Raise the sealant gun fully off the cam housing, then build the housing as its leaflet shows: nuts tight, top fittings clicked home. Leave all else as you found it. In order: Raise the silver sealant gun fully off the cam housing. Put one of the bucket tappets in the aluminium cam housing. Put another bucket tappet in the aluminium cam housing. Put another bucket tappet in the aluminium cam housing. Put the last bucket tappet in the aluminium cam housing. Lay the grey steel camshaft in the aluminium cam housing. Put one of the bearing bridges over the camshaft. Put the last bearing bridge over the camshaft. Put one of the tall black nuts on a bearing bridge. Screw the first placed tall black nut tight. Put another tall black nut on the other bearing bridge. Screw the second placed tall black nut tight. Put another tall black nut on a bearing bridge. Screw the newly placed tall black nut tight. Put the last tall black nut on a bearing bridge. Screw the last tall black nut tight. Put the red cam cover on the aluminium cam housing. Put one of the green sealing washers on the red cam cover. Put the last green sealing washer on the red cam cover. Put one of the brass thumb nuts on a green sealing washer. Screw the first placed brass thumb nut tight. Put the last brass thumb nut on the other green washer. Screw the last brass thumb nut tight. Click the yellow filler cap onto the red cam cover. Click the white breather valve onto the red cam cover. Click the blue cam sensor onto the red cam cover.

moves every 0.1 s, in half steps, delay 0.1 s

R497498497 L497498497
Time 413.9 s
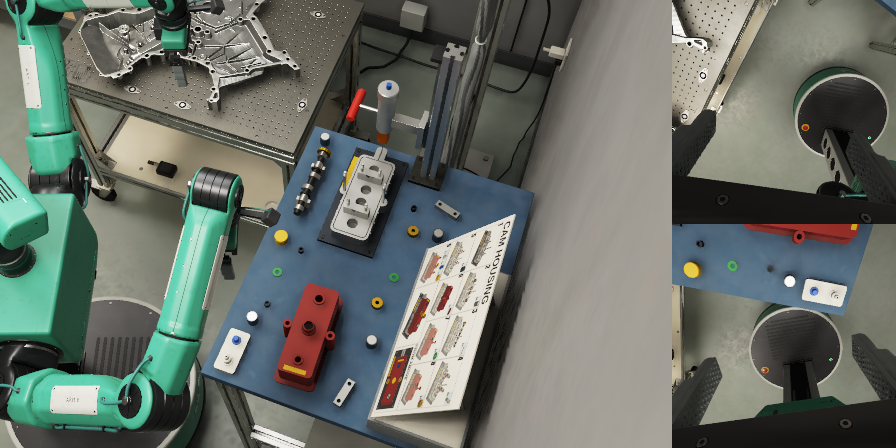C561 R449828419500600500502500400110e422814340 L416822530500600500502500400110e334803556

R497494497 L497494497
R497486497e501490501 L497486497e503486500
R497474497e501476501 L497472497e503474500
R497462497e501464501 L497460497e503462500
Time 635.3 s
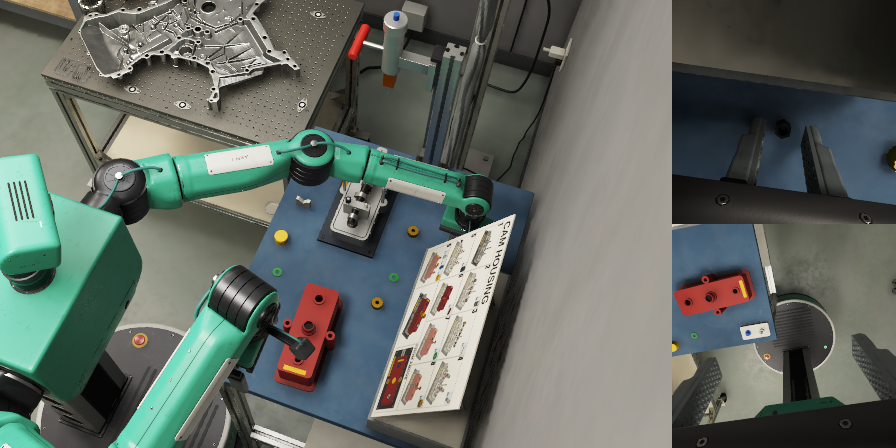C561 R468785351500600500466500406110e414769287 L573909460495599488407499537031e484840481

L496508496
L496500499
hold
L496496499500500500469
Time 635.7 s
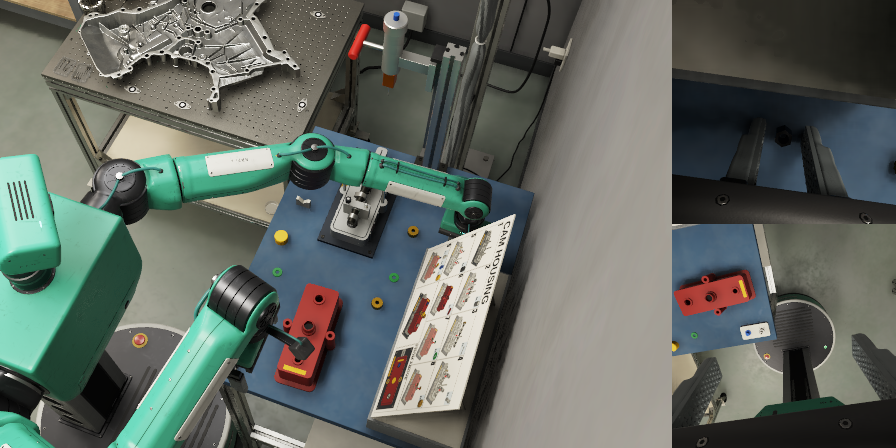C561 R468785351500600500466500406110e414769286 L573912459495599488407500537031e484842480

hold
L496496499
hold
hold
hold
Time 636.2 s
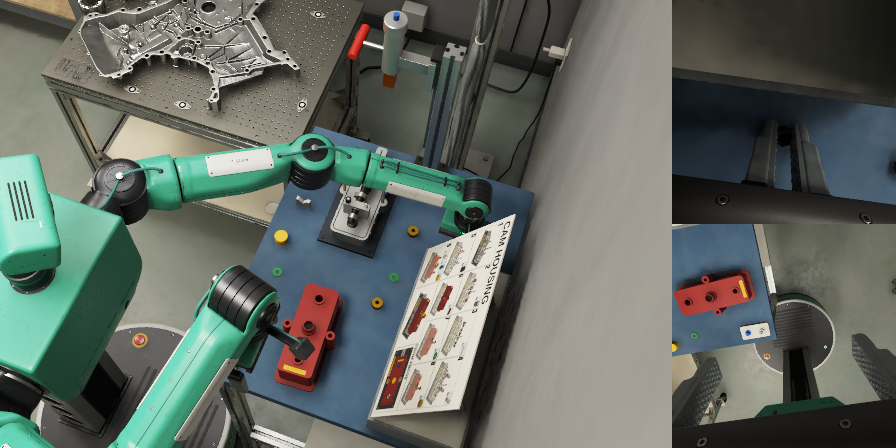C561 R468785351500600500466500406110e414769287 L573912459495599488407500537012e485842479

hold
L490472501
L480444506
L455428514e472462579
L429432520e460462601
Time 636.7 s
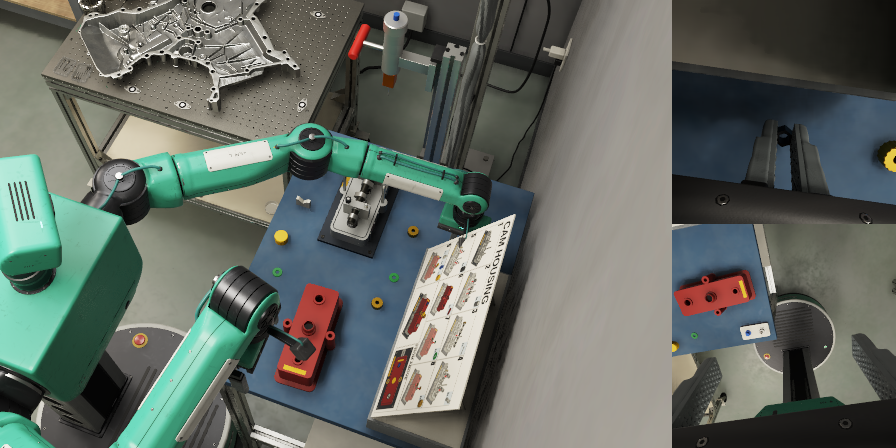C561 R468785351500600500466500406110e414769287 L571905460495599489407500537012e483839484

L412440529500498500500e447466608
L407448532
L404452532499498501500
L403456530
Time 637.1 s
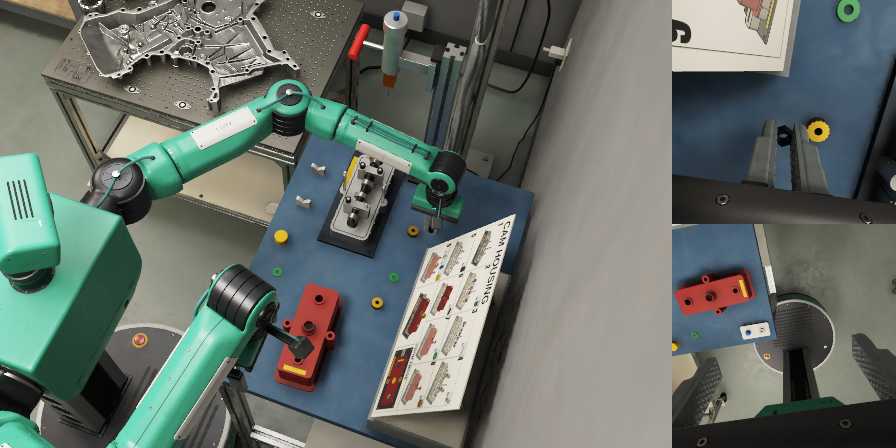C561 R468785351500600500466500406110e414769286 L554893466496599489407501536012e472831508

L405460530
L411464527
L420468524500498500500
L425470522
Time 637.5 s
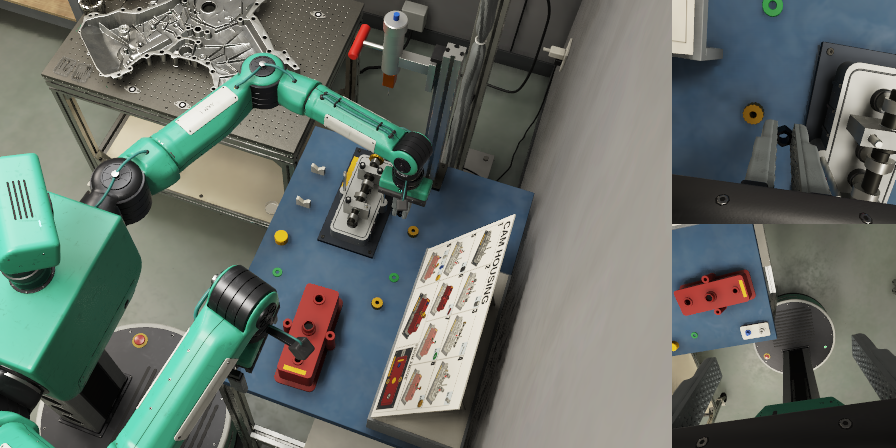C561 R468785351500600500466500406110e414769286 L535886473497599489407501536012e458829524

L434474519
L441480517
L449488514
L458494512
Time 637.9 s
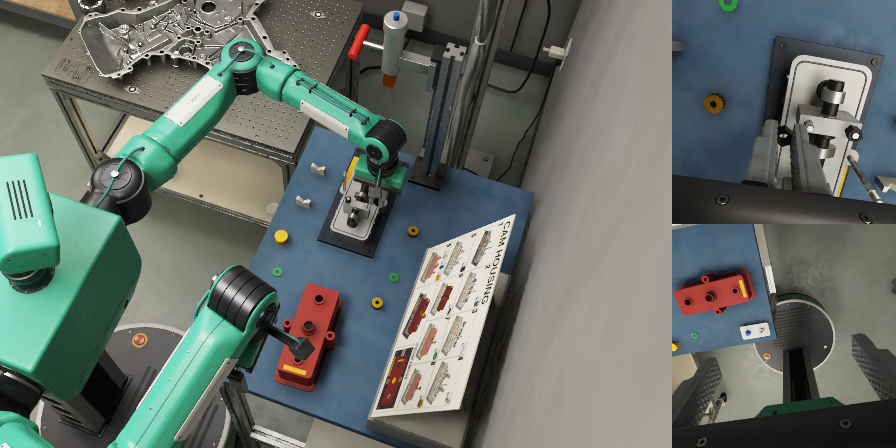C561 R468785351500600500466500406110e414769286 L522881477497599489406501535012e446828533

L472504509
L483512506
L492512503
L496506501500498500500
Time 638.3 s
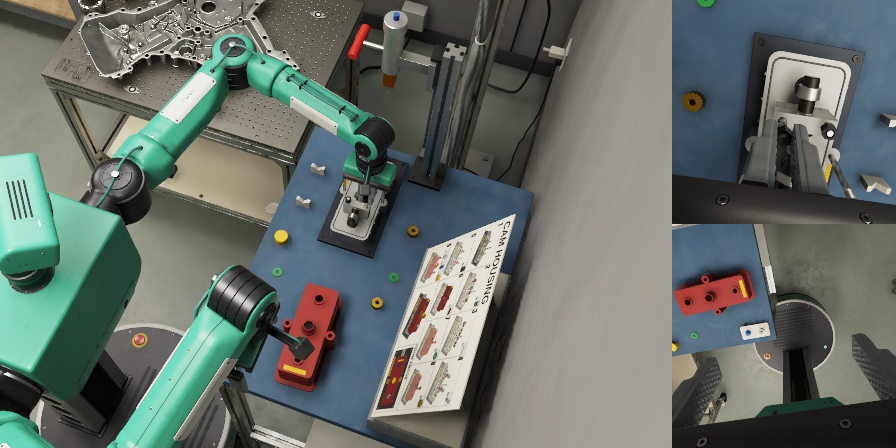C561 R468785351500600500466500406110e414769286 L517883479496599489406501535012e441828537

hold
hold
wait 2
L499498499
L500498497
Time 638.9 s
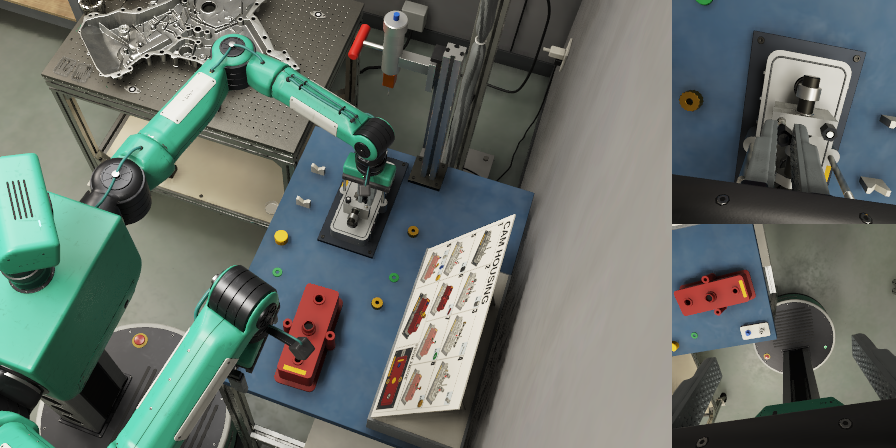C561 R468785351500600500466500406110e414769286 L517883479497599488406501534012e441828537

hold
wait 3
L496500499501500501500
L496504499
L499506499
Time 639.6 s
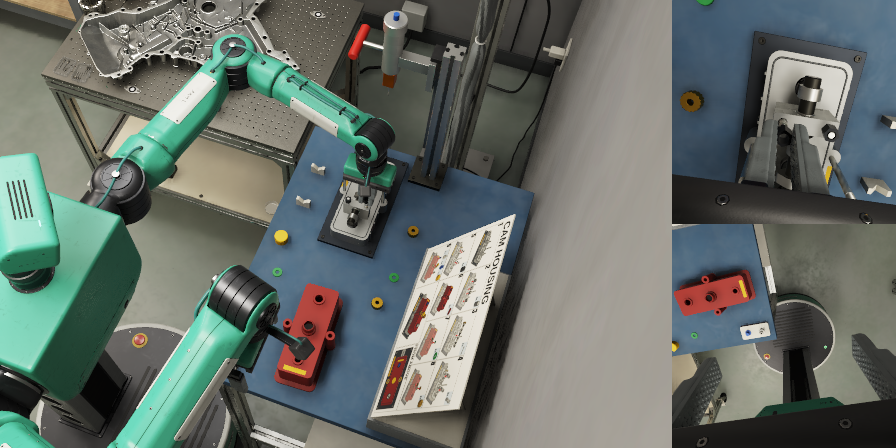C561 R468785351500600500466500406110e414769286 L517884479496599489406500534012e441828537

L499508499
L497508500
L497508500
L497508500
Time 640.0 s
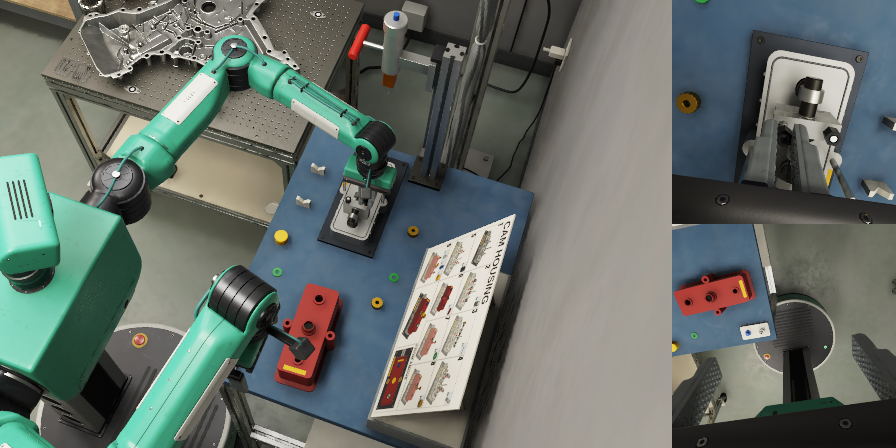C561 R468785351500600500466500406110e414769286 L517886479496599489406500534012e442829536

L496508499
L497512500
L497510500
L497510500
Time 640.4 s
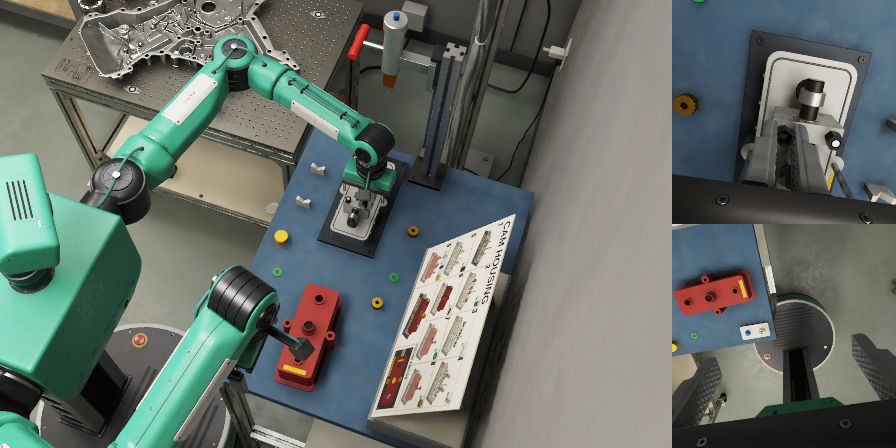C561 R468785351500600500466500406110e414769286 L517888479496599489406500534012e442829536

hold
L499498499500500500500
L497498500
hold
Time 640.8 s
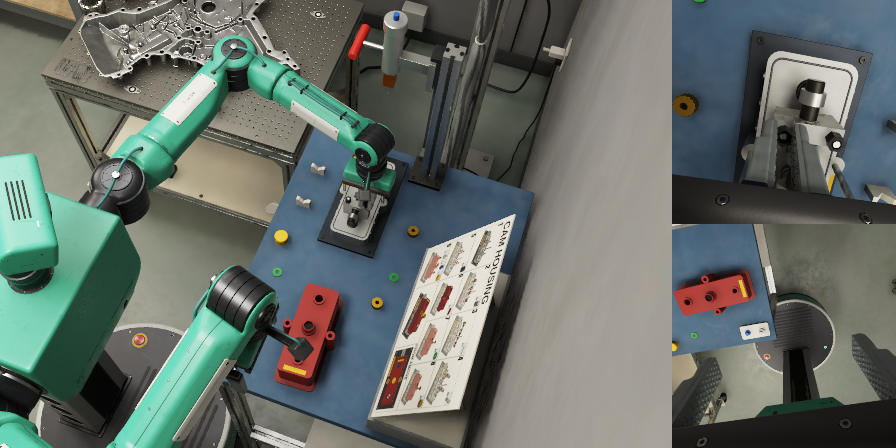C561 R468785351500600500466500406110e414769286 L517888479496599489406500534012e442829536

hold
hold
hold
L497498500500500500515
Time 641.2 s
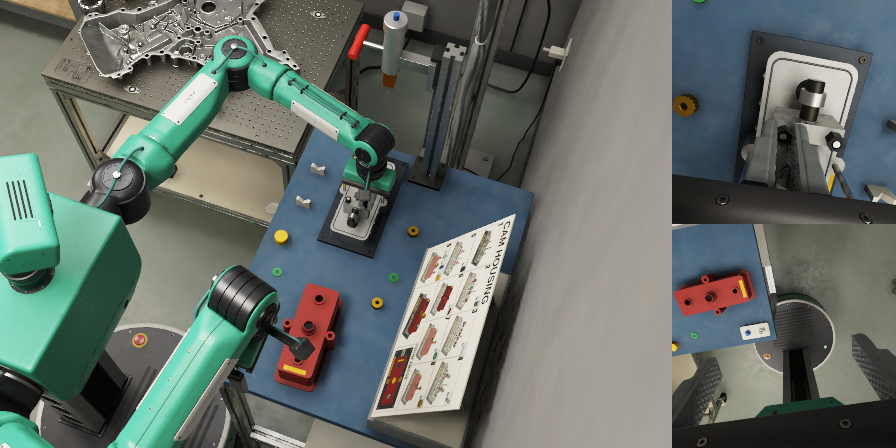C561 R468785351500600500466500406110e414769286 L517888479496599488406500534012e441829536

L497498500501502501513
hold
L499496499500500500500
hold
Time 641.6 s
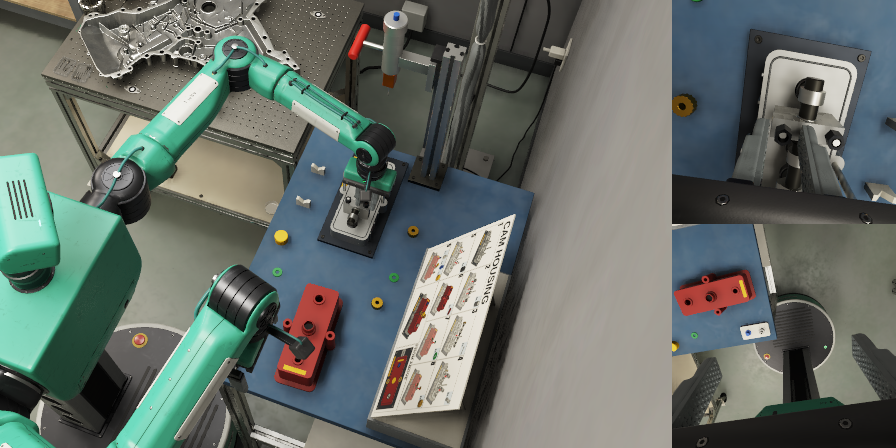C561 R468785351500600500466500406110e414769286 L517888479495599489406499535025e442829536

L499498499500488500500
L499498499501472499500
L499498499501452499500
L499496499503434500500
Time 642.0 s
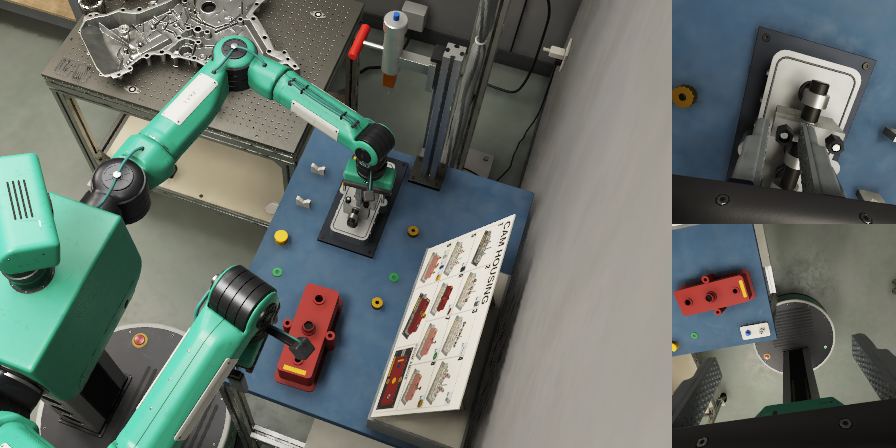C561 R468785351500600500466500406110e414769286 L518888479497599489402500522025e441829536

L499498499503424500500
L499498499503420500500
L500498500504418501500
L500496500504420501500
